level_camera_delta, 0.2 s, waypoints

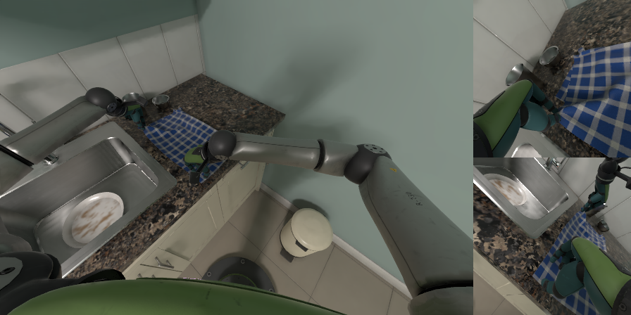R -132 506 311, -1 100 1, -87 -1 49, 22, tips 15 21 124, 15 73 126, 6 44 74, -10 40 66, -21 39 59. L -399 487 535, 0 100 1, 15 1 -99, 0, tips 15 -36 125, 17 -50 125, 6 -45 63, -10 -42 56, -22 -42 51. Camera 533, 0 80 60, 100 0 0

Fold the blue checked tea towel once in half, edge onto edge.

R500501500500500500499t500500500i500500500m500500499r500500500l500500500 L500500500t502477492i504520491m500500500r499500501l500500500
